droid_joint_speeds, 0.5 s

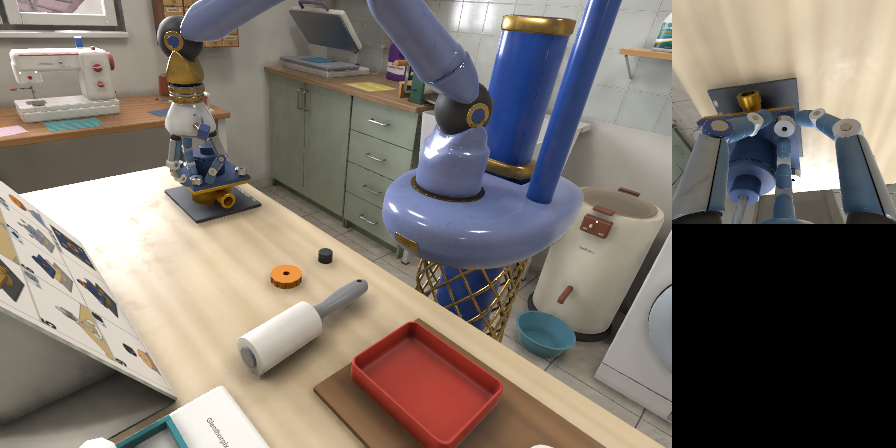R joints 25 39 -14 83 10 59 -2, 499 -298 87, 0 0 -100, 78 -63 0, 33, tips 0 -25 147, 21 12 146, -21 12 146. Torso joints 558. Base. Camera 801 448 410, -60 -64 -48, -75 65 6

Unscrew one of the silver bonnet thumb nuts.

[0.00, 0.00, 0.00, 0.00, 0.00, 0.00, 0.00, 0.84, 0.000, 0.012, 0.000, -0.005, -0.003, 0.000, 0.009, -0.005, 0.000, 0.000, 0.000, 0.000, 0.000]
